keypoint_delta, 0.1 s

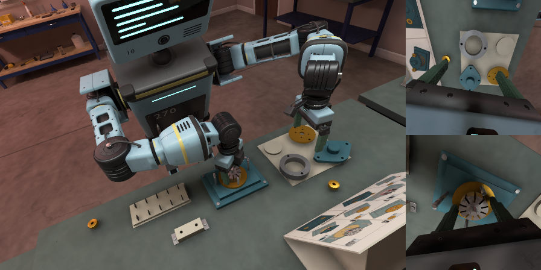R -2 620 475, 0 100 0, 52 0 85, 73. L 247 514 508, 0 100 0, -21 0 98, 110. Base. Camera 676, -11 67 74, 99 16 0

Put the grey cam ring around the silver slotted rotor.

R500497501498501496503501504 L500500500500500500500500500
